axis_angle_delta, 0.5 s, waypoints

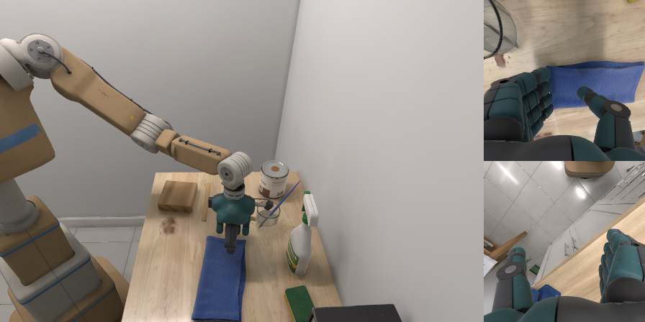R 660 -241 1108, 0 0 -100, 0 100 0, 156, tips 0 -96 181, 43 93 184, 14 93 184, -14 93 184, -43 93 184. L 617 418 979, 7 -8 -99, 60 -79 11, 52, tips 0 40 180, 43 -37 184, 14 -37 184, -14 -37 184, -43 -37 184. Camera 982 -21 1757, -48 61 -63, 75 65 6

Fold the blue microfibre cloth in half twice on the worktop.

right position: 0.0 0.0 0.0
left position: 1.1 1.0 -3.6; rotation: 0.03 0.80 -0.60 0.2; gripper: 5.2; thumb: 0.0 0.1 0.0; index: 0.0 0.0 0.0; middle: 0.0 0.0 0.0; ring: 0.0 0.0 0.0; little: 0.0 0.0 0.0
